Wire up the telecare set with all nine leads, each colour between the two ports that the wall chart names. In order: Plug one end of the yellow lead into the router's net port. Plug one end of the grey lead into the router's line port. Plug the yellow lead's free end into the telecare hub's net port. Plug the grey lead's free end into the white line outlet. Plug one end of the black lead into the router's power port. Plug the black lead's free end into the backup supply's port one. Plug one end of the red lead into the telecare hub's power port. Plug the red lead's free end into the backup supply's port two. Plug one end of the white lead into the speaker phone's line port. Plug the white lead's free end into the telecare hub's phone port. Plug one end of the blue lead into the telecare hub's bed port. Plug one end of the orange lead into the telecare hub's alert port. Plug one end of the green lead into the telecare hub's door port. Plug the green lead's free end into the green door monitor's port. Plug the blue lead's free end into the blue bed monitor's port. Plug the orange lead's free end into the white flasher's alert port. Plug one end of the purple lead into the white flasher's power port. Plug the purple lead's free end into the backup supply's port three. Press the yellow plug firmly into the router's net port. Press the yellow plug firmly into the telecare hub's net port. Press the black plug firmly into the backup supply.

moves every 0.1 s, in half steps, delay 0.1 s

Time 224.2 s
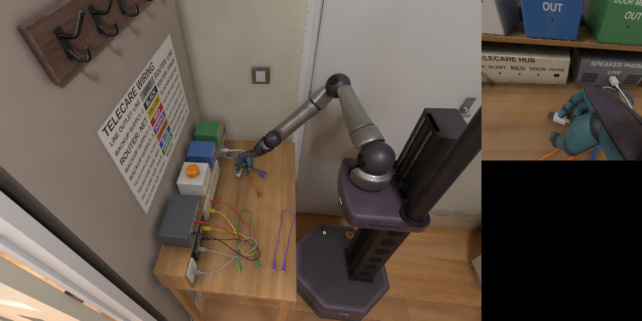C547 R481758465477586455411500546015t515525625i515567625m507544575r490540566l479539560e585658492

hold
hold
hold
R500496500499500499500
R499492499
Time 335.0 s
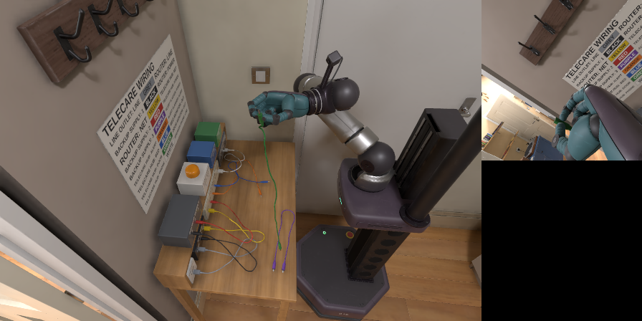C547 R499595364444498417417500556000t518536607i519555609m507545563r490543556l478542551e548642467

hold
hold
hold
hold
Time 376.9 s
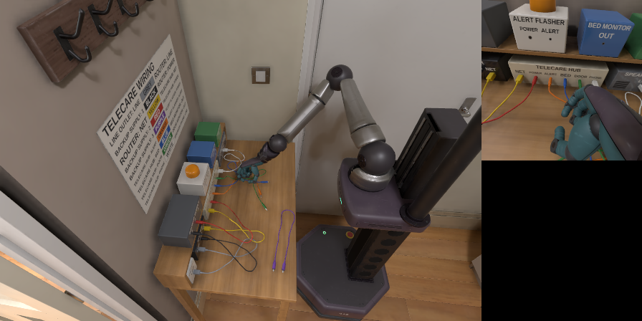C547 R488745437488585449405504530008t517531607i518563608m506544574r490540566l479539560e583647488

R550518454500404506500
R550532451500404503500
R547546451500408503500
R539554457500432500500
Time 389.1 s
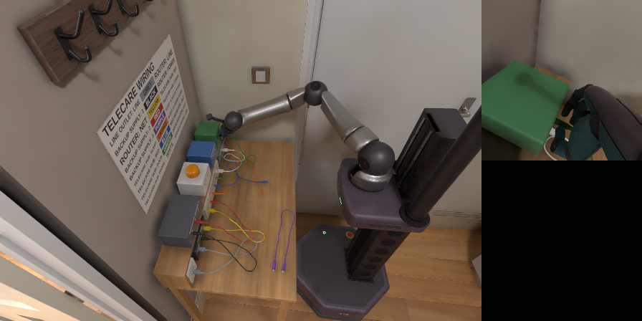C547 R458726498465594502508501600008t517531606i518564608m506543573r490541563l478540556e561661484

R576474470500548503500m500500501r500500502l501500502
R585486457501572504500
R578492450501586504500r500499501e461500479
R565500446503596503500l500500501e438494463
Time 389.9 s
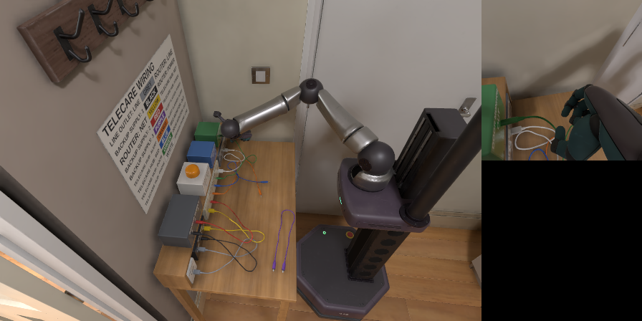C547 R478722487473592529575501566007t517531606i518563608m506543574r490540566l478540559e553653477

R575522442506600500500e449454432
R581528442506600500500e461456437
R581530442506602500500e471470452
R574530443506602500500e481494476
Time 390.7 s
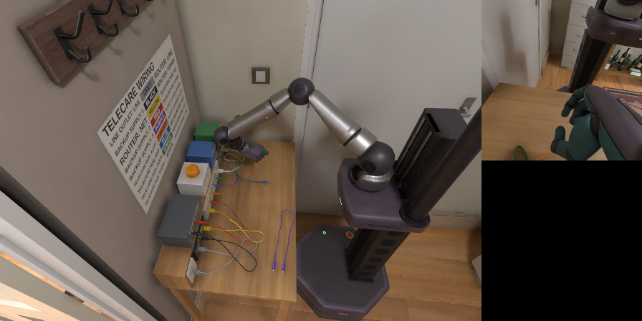C547 R502731468518589542591501459007t517531606i518563608m506543574r490540566l478540559e542644463

R529556453503600494500e521558548
R525566454501600496500e528556552
R516572454501600496500e536560554
R491574458501598496500e536584557
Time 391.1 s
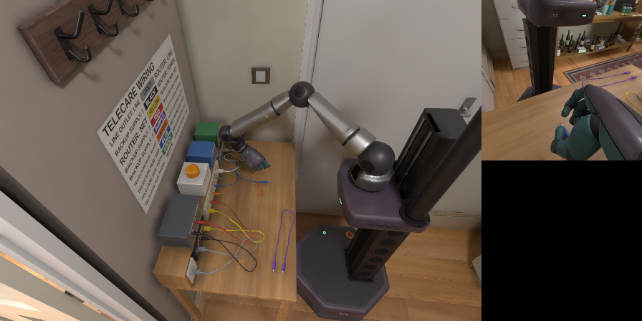C547 R508739460541587527554500416007t517531606i518563608m506543574r490540566l478540559e545652470

R465574467500592494500e536608554
R452568478499568496500e520612536
R454560487499540499500e505596515
R472540492e494564503
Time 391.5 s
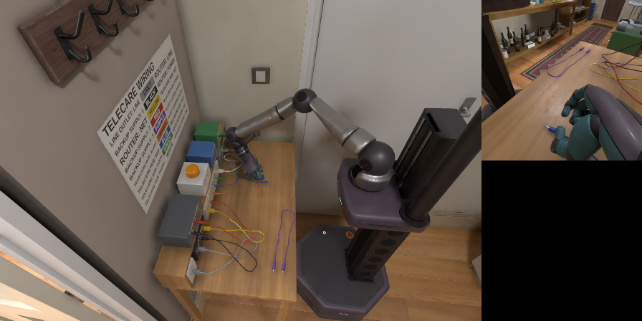C547 R505752453552586503506500400007t517531606i518563608m506543574r490540566l478540559e551667479

hold
hold
R500500500
hold
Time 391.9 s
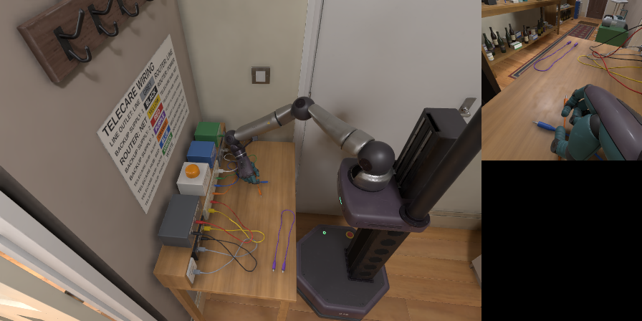C547 R501757452552585499498500400007t517531606i518563608m506543574r490540566l478540559e550675479

hold
R518516498500502500500
R534534499
R541544501503502500500
R533538501
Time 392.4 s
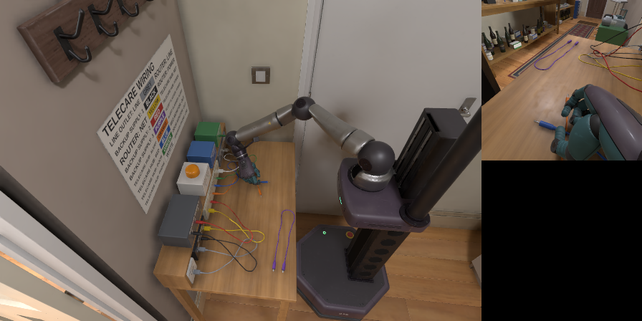C547 R503759452552586499498500400007t517531606i518563608m506543574r490540566l478540559e552676480

R521528498
R513518498
hold
hold
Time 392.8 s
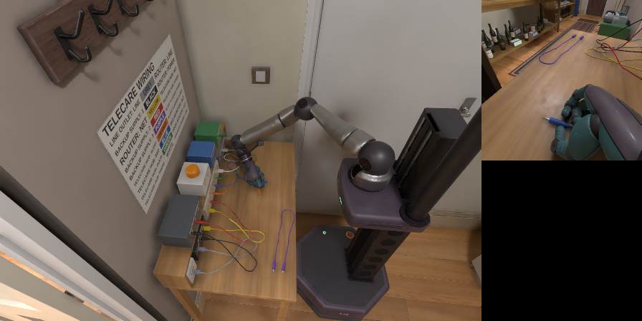C547 R507765452552586499497501400007t517531606i518563608m506543574r490540566l478540559e554678482

hold
Rt500505500i500495500
hold
Ri501495500
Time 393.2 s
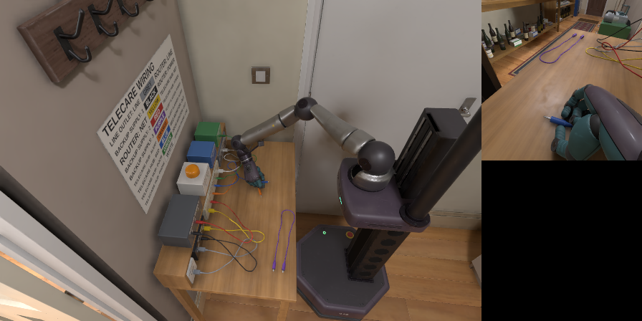C547 R507765453552586499497501400004t517533606i518561608m506543574r490540566l478540559e554678482

Ri501495500
Ri500495500
Rt500496500i500497500
Rt501501499i501497498
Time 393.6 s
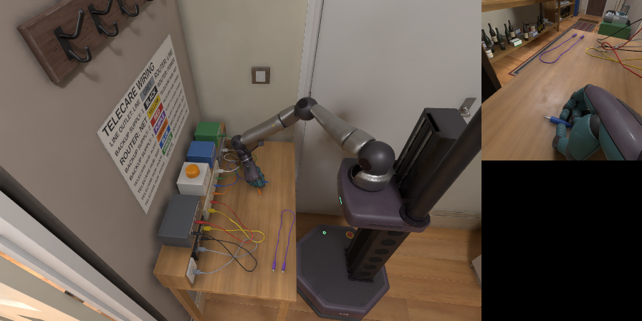C547 R507765453552586499497501400000t517535606i518556609m506543574r490540566l478540559e554678482

Rt501505498i501495497m500500497r500500497l501500498
Rt501508497i501494496
Rm500500497r500500497l501500497
Rt500506497i501494497m500500497r500500497
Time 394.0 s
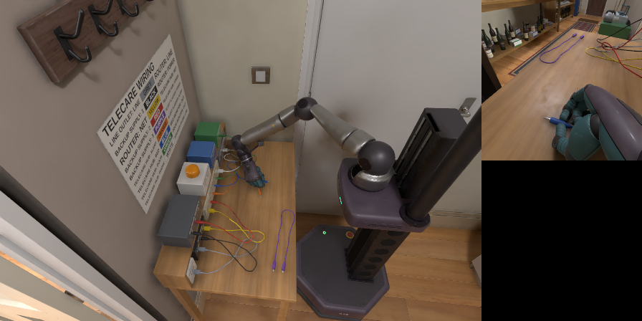C547 R507765453552586499497501400000t518535606i519555608m507543571r490540564l479540557e554678482

Rt500503498i501496498m500500497l500500498
R503496497t500504498m500500497r500500497l500500498
R504482499t500505498i501495497m500500497l500500498
R510466498499496501500i501494497m500500497r500501497l500501498
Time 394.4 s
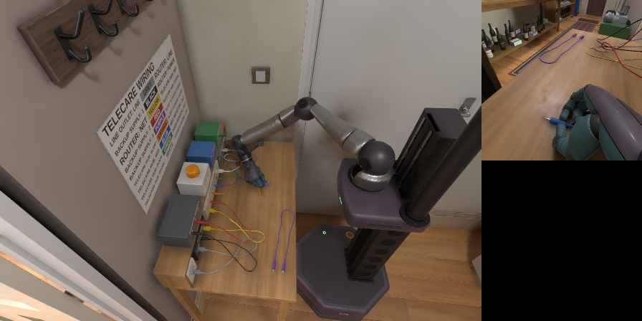C547 R507765453552586499497501400000t517535606i519555608m507544568r490540560l479540555e554678482

R518454498499476501500t501506498m500500497l500501498
R525452497499452501500m500500497r500501498l500501498
R521456495500434503500m500501498r500501498l500501498
R511460497500426503500t500507497i501493496
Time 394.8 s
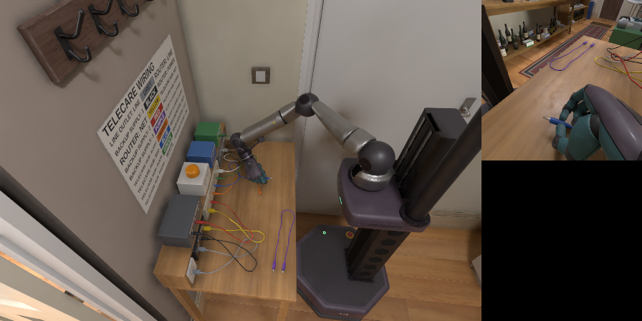C547 R510758453550586507513500401000t518535606i519555608m507544564r490541558l478541552e555673482

R501462499500424503500t501508496i502492495m500501499r500501499
R493464502499422501500t501510495i502490494r500502499
R487466502499422501500t501508496i502491495
R483468500499422501500t500506497i500494496
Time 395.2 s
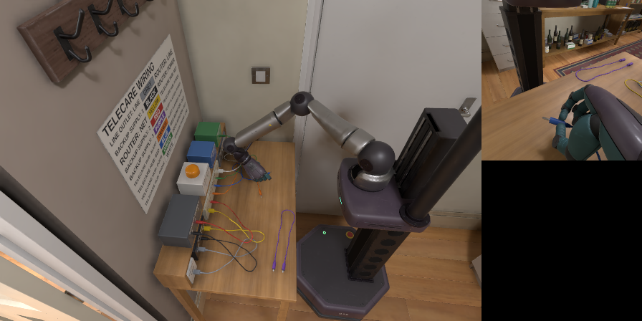C547 R510752454541587527555501416000t518535606i520555608m507545563r490542556l478542551e548667476

R480468503499422501500e458464454
R480470503499422501500e462450450
R477470503500422500500t501506497e465440444
R476470505499424501500e471434444
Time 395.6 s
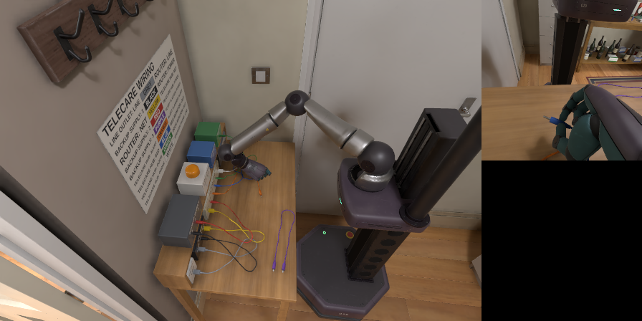C547 R506747455524588541586501449000t517535606i519555608m507545563r490543556l478542551e541661469

R472470506499424501500
R469470509499424501500
R463472509499422501500
R458472506497422500500
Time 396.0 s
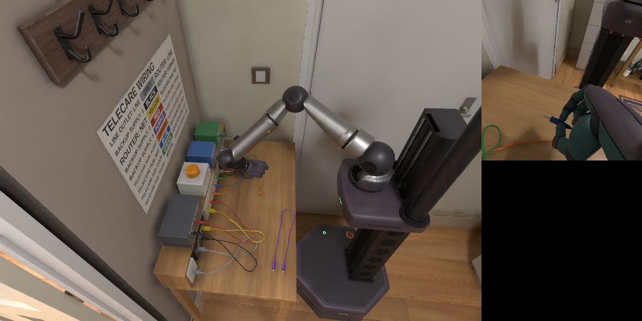C547 R500742456503588547600501492000t518535606i519555608m507545563r490543556l478542551e538651461

R452472507499422499500
R449470509499422499500t501507496i502493496
R448468511499422499500t500506497i501494497
R448468511497422500500
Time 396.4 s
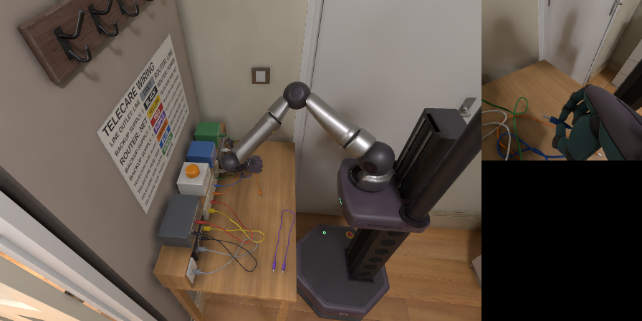C547 R491738458483589542593501536000t518535606i520555608m507545563r490543556l478542551e538644458

R451466511497424500500t501507497i501493496e528460505
R454466511500424500500t501508496i502492495e536460512
R458466512500424500500t501507496i501493495
R458466512500422500500t500506497i500494496
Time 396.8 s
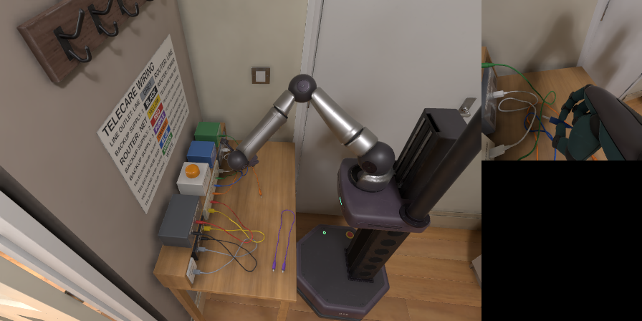C547 R482733459467590530568501573000t518535606i520555608m507545563r490543556l478542551e542637458

R458470512499422499500
R455476512499424499500t501507497i502493496r499500500
R442482514500434497500t501508496i502492495
R432486515500446500500t501510495i502491494
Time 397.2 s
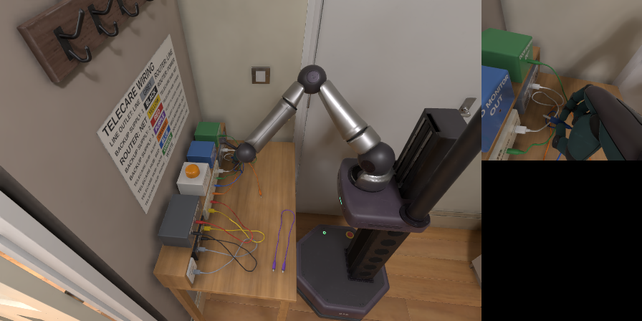C547 R474728461459590512530501596000t518535607i520555608m507545563r490543556l478542551e550631461

R431490514500466500500t501511494i501489493
R441494510t501512493i501488492e486522506
R462496505
Rt502509495i501491494
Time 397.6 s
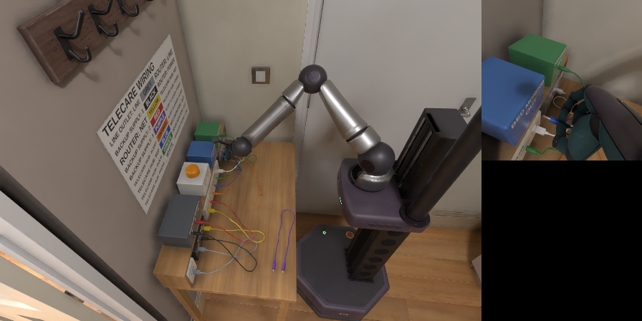C547 R462727463458591504510501599000t517535607i519555608m507545563r490543556l478542551e551632462

Rt501506497i501494497
hold
hold
hold
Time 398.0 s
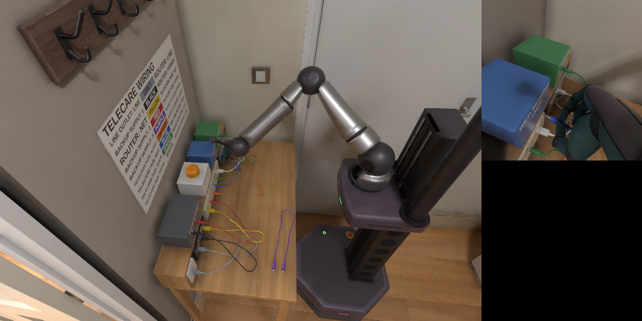C547 R461727463458591504510501599000t518535607i519555608m507545563r490543556l478542551e550633463

R496502501
R490504502501498501500
R487504502
R489502500
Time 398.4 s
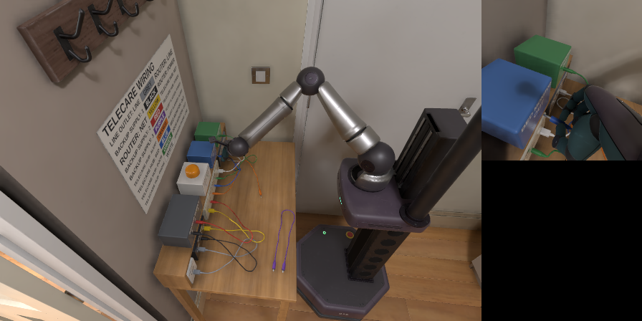C547 R460727463457590504510501599000t518535607i519555608m507545563r490543556l478542551e549634463

R492498500
R493498502
R493496502
R494494503
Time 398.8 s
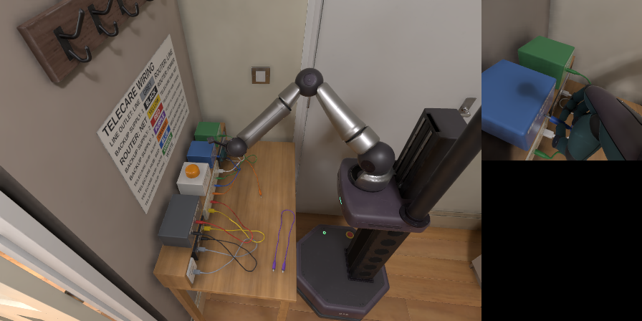C547 R458727463457590504510500600000t518535607i519555608m507545563r490543556l478542551e548634462

R496494501
hold
Rt501507496i501493495
Rt502508496i502491494
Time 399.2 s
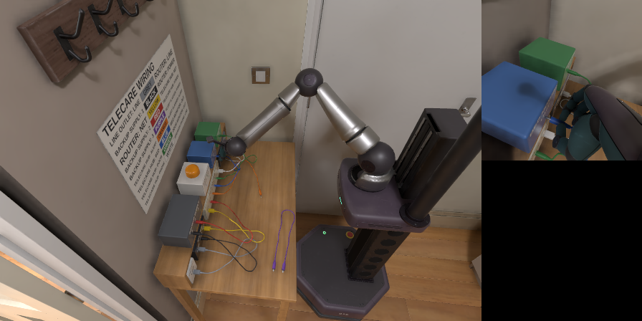C547 R457727464457590504510500600000t517535606i519555609m507545563r490543556l478542551e548635462

Rt502509495i502490493
Rt502511494i502489493
R499496499t503516491i504485489
R496496499t502519489i503482487
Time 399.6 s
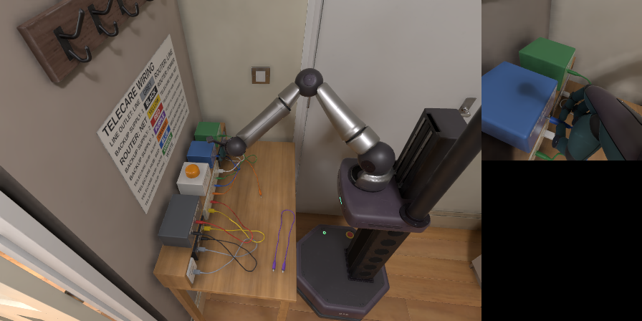C547 R457727464457590504510500600000t518535606i521555608m507545563r490543556l478542551e548635462

R490496496t503520488i502481486
R489496497
R487496499
R487496499
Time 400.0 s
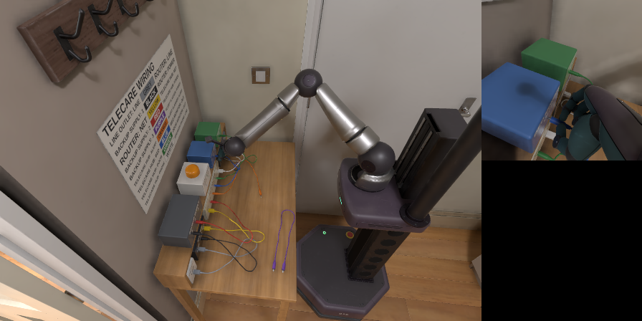C547 R456726463457590504510500600000t517535607i519555608m507545563r490543556l478542551e547635462

R484496499
R482498499
hold
hold
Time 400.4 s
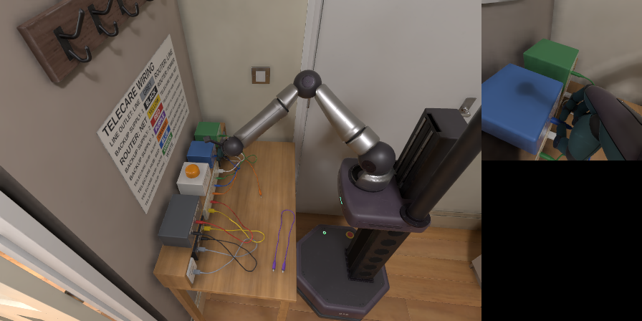C547 R454726464457590504510500600000t516536607i519555609m507545563r490543556l478542551e546636461

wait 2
R491498497
hold
R494496497
R497496497t504515491i503485490
Rt501505497i501494497
R499498496t500499500i500501500
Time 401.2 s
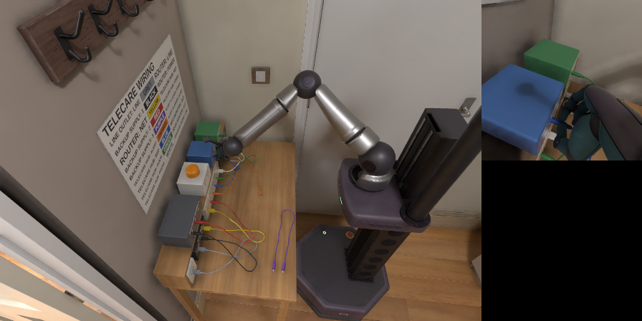C547 R454726464457590504510500600000t516536607i519555609m507545563r490543556l478542551e546636461

Rt500496500i500503500
R500498497t500494502i499505500
Rt501493501i499509499m500499505r500498504l500499504
Rt501498500i499508499m500499506r500499504l500499503
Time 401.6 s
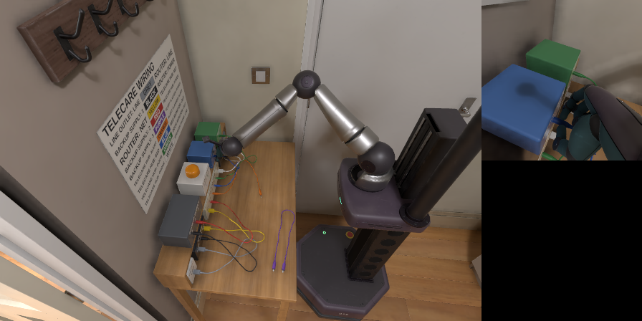C547 R454726463457590504510500600004t516532607i519558609m507545563r490543556l478542551e546636461

Ri499503499m500500506r500498507l501498506
R503496500t501502499m500500506l501500503
R508484500i500498500m500500505r500499505l500500503
R521472498500496500500i500499500r500500502l500500502
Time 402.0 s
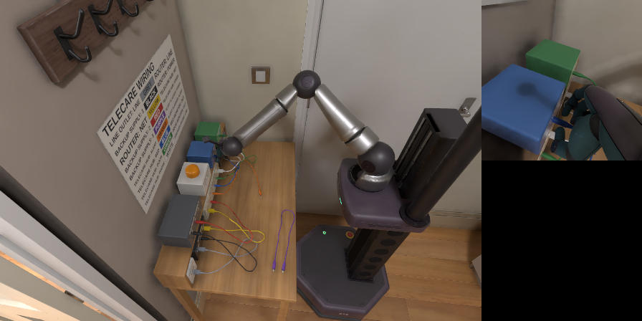C547 R454726463457590504510500600009t517530607i518564608m507544570r490540563l478540557e546636461

R559470493500480500500r500500502
R597476485500458503500m500500501e600436529
R616488481500436503500l501500501e628434540
R613502478499420504500e637448543
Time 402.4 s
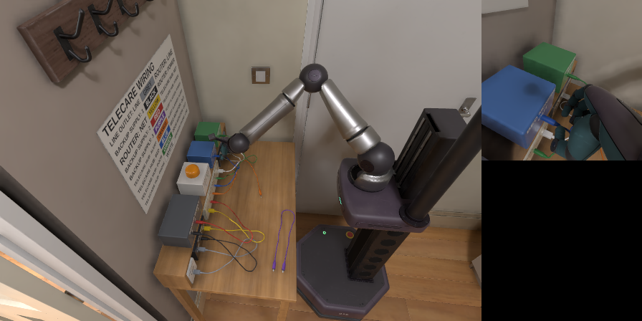C547 R461722462457590500500500600007t517531606i518563608m507544573r490540566l478540559e554629463

R596522476499412504500l501499501e625474549
R584542476497408503500e614504557
R574554475496408504500
R569558475496408504500
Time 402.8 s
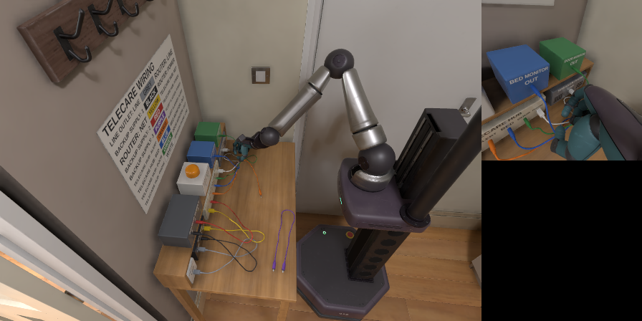C547 R478724458460589480454500589007t517531606i518563608m507544574r490540566l479539560e576623471

R563558475494408506500
R558560475494406503500
R553564474494406503500
R550570471494408503500
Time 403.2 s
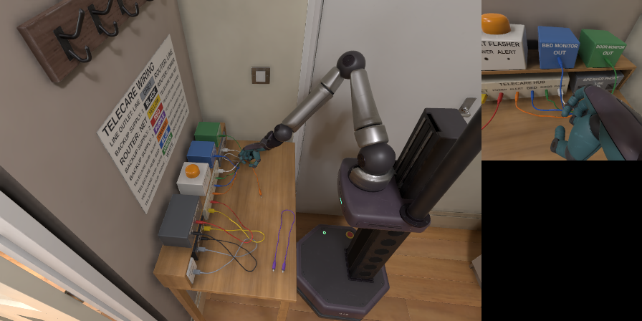C547 R489734453475588459415500553007t517531606i518563608m507544574r490540566l479539560e589631481

R548582468494410503500
R543590467494414500500
R532586467496438499500e454570522
R521572473499464499500e465558516
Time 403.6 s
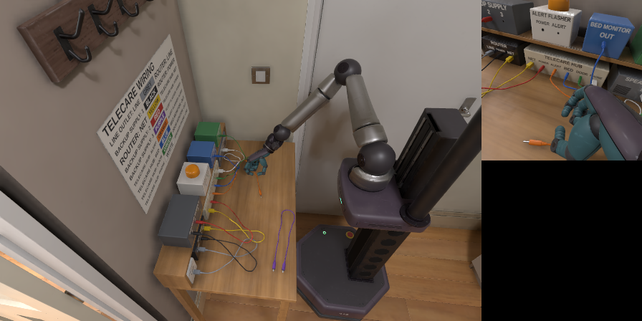C547 R498747447498586449400500503007t517531606i518563608m507544574r490540566l479539560e588642487

R511546483e478538509
R505522491e490520504
Re496506501
hold
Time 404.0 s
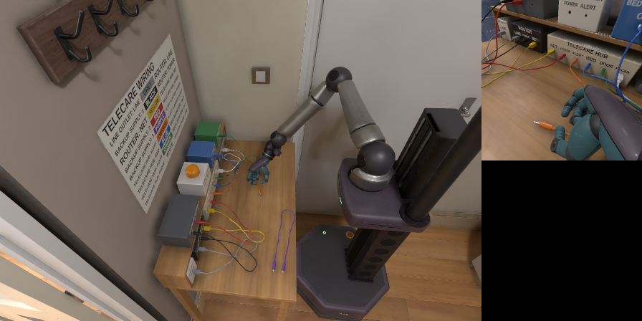C547 R501757444507586449401500487007t517531606i518563608m507544574r490540566l479539560e583650489

hold
hold
R504516484
R507532470
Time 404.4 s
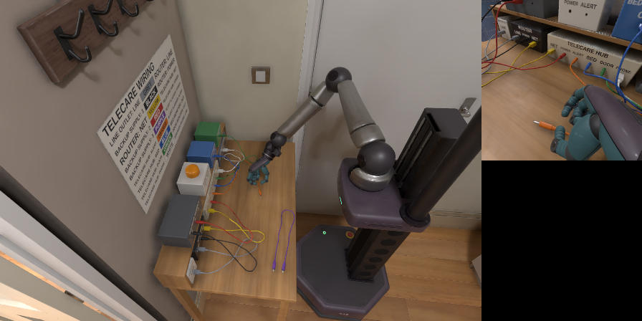C547 R500757444507586449401500487007t517531606i518563608m507544574r490540566l479539560e583650489

R506540465499500501500
R505536472
R504526482
R503518489
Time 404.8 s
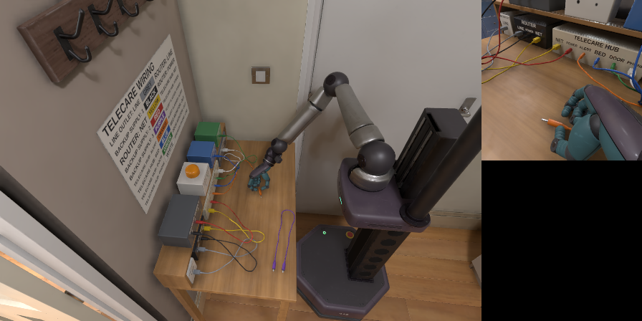C547 R501763439506585448401500487007t517531606i518563608m507544574r490540566l479539560e582656491

hold
hold
hold
Rt500505500i501495500
hold
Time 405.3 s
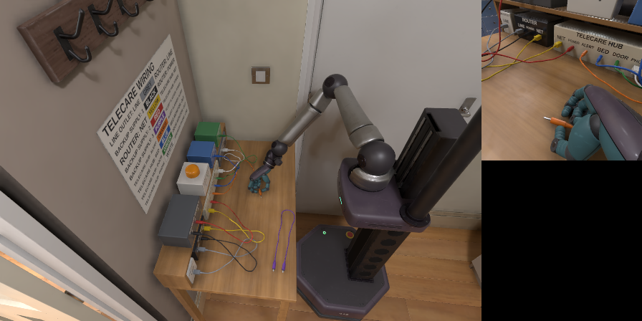C547 R501765438506585448401500487007t517531606i518563608m507544574r490540566l479539560e582659491

Ri500495500
Ri500495500
Ri500495500
Rt500501500i501495500
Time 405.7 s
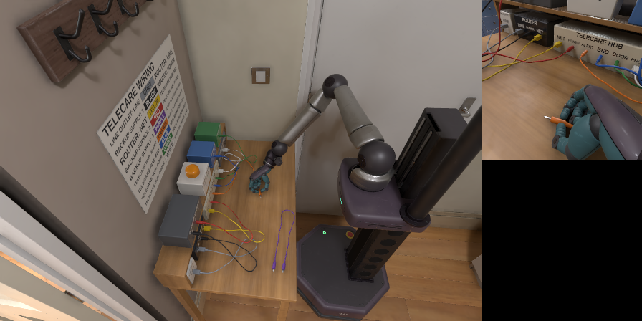C547 R501765438506585448401500487000t518536606i518557608m507544574r490540566l479539560e582658491

Rt500499499i500499499
Rt501503497i501497497m500500498r500501498l500501498
Rt501506496i501494496m500500497r500500497l501500497
Rm500500497l501500497
